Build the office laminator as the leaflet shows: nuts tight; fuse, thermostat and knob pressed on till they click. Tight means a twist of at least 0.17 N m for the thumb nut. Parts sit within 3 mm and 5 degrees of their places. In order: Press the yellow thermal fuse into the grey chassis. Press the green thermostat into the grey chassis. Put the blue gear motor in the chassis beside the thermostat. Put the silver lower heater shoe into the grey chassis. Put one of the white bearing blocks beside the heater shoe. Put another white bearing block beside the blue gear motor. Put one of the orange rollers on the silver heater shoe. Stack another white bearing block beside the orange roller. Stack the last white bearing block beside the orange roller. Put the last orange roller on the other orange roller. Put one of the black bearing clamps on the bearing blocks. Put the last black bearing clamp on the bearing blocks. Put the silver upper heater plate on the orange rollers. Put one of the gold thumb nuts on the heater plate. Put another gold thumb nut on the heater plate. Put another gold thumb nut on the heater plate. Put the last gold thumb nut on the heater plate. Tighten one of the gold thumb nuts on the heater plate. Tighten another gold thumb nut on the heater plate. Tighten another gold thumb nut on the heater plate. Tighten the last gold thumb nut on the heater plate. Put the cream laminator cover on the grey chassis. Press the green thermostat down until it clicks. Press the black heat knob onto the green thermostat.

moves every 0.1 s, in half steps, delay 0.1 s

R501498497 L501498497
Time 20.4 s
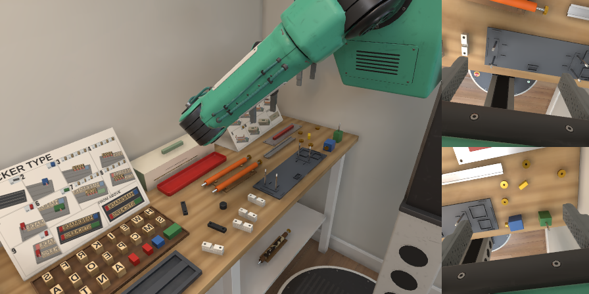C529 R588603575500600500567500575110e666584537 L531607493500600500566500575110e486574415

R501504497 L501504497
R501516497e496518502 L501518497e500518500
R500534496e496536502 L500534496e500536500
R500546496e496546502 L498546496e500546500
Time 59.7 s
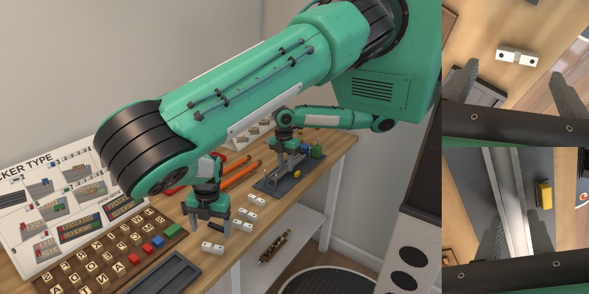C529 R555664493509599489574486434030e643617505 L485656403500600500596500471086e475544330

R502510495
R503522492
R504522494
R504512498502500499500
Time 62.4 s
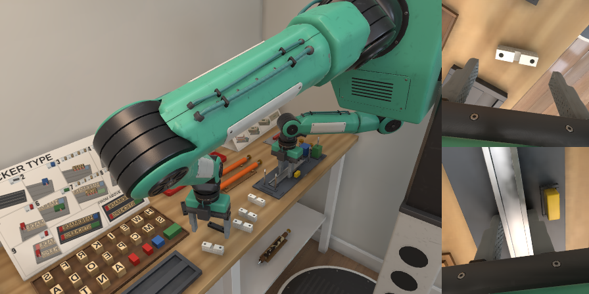C529 R555670492501600501574500433030e647617503 L485656403500600500596500471086e475544330

R502498499500500500509
hold
hold
R504494498 L504506498
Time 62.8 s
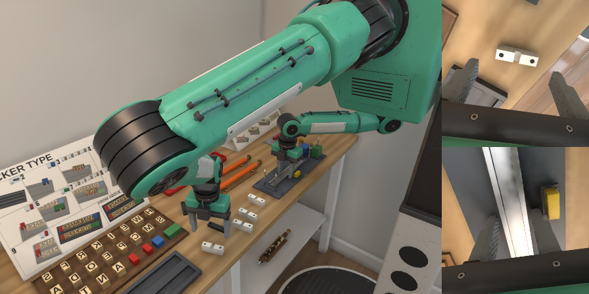C529 R554670492501600501574500433039e646617503 L485656403500600500596500471086e475544330

R504480498 L505526497498504501500
R503466501 L506546495498506501500
R501464502 L505556496
R501472502 L503556496500502500500
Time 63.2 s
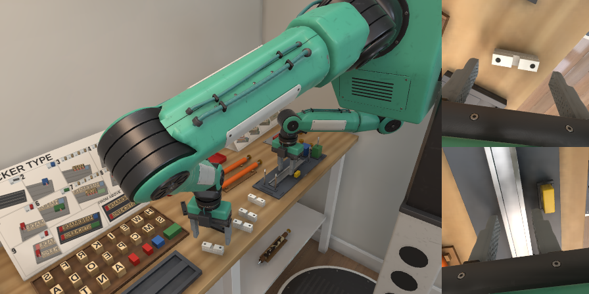C529 R555665492501600501574500433039e646617503 L485665402500600499595500468086e475549333

R502484499 L504548498
L505534497
L504516498501500502500
L503502501
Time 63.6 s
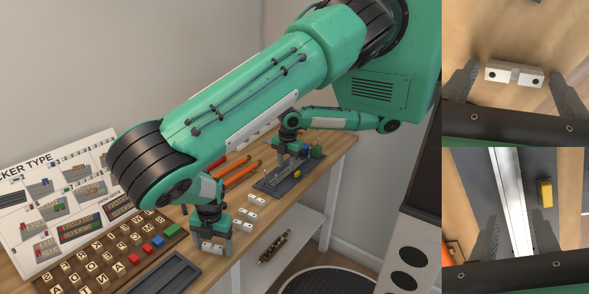C529 R554663492501600501574500433039e646617503 L486673402500600500595500468086e475554335

hold
L503496501500500500466
hold
L502498499
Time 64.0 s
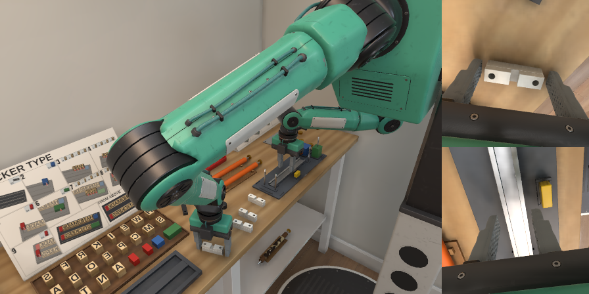C529 R555663492501600501574500433039e646617503 L486673402500600500595500468064e475554335

hold
hold
hold
R508488521 L503476501
R512476543 L506452504
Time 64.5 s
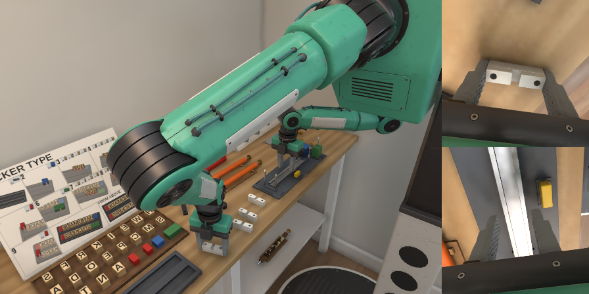C529 R555662494501600501574500433039e646617504 L486671402500600500595500468064e475553334

R514464566e510486544 L513442514500502500500
R516458581e510482553 L519448526500504500500
R515456588e510480553 L535458550500510500500
R515460586 L551464571500514500500
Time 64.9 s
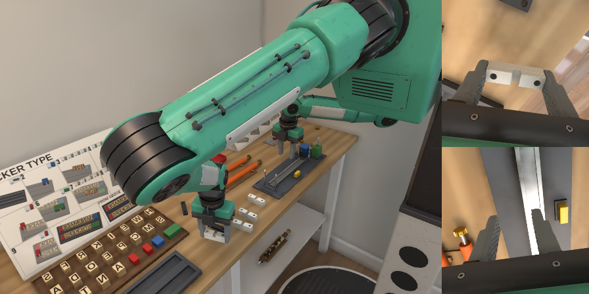C529 R558654509501600501574500433039e649614514 L490660408500600500593500464064e474550334

R515464588498500501500 L564470583500516500500
R518470589 L567478585500514500500e481548576
R522484593 L568480587500514500500
R524502597 L567482585500514500500
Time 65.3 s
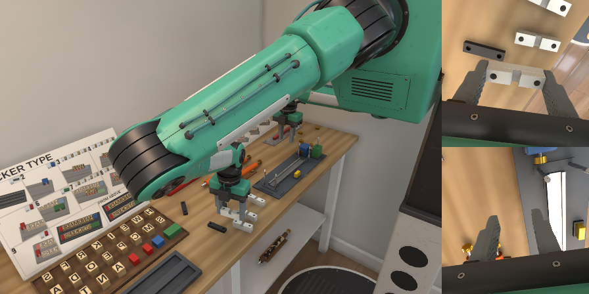C529 R561648529501600500574500433039e652609523 L503655426500600500589500454064e470560349

R523514595e520474542 L565484584500514500500
R519520591 L565484584500514500500
R513518574 L564484583500512500500
R510514548 L563484581500512500500
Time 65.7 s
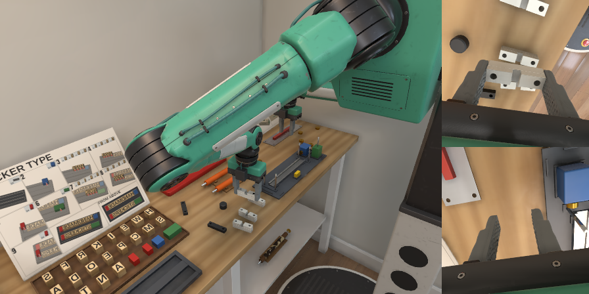C529 R564652548501600500574499433039e655605531 L516652444500600500584500446064e470571368

R507506523 L565484580500514500500e508536605
R503500507 L565484580500514500500
L563484581500514500500
L558482579502512499500
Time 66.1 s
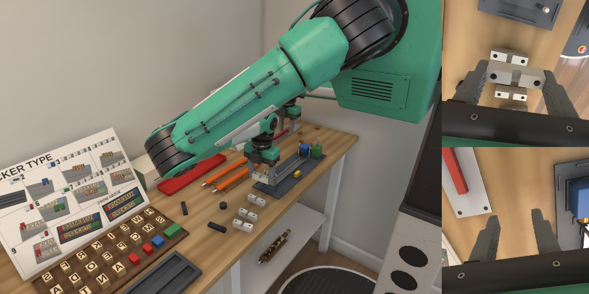C529 R565653551501600500574500433039e656604532 L529649462500600499578500438064e473578390

L548482563503510501500
L535486545501508502500
L519492522
hold
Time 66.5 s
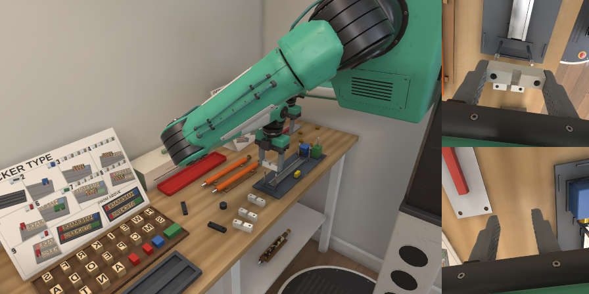C529 R565653551501600500574500433039e656604532 L537646472499600500574500433064e477581403

L499500498502500499500
hold
hold
L501498497
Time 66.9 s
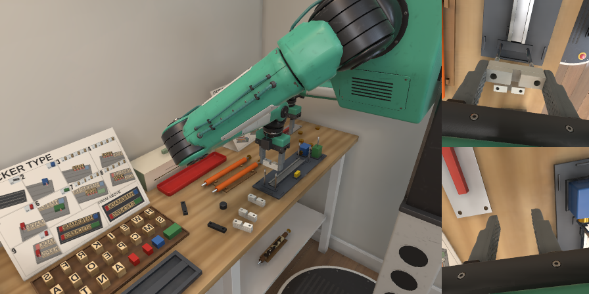C529 R565653551501600500574500433039e656604532 L537647472500600500574500433064e477581403

hold
L500498496
hold
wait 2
L497510499
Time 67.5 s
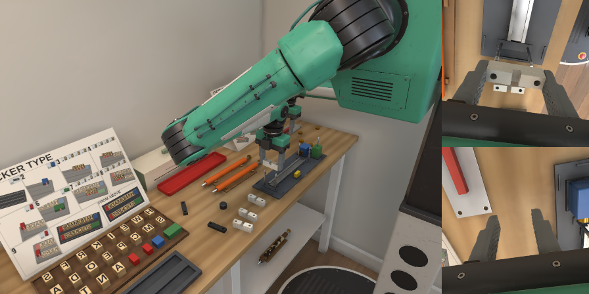C529 R565653551501600500574500433039e656604532 L537646472500600500574500433064e476581402

L495522498497500499500
L496526497
L499522498500500500500
L499512498
